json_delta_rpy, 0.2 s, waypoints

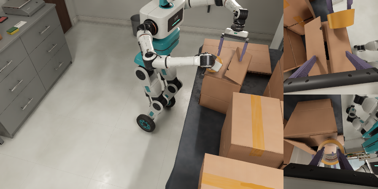R 520 -191 340, -9 77 -63, -98 6 20, 52. L 568 -38 317, 6 -34 -94, -100 -9 -3, 128. Base. Camera 861 -1326 1248, -44 54 -71, 81 58 -6

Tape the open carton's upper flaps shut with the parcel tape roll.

{"right": {"position": {"x": -0.9, "y": -0.3, "z": 1.2}, "rotation": {"roll": 0.1, "pitch": 0.0, "yaw": 0.0}, "grip": 0.63}, "left": {"position": {"x": 5.0, "y": 0.9, "z": -16.3}, "rotation": {"roll": 0.1, "pitch": 0.2, "yaw": -0.1}}, "base": {"forward": -0.3, "left": 0.0, "turn_left": 0.0}}
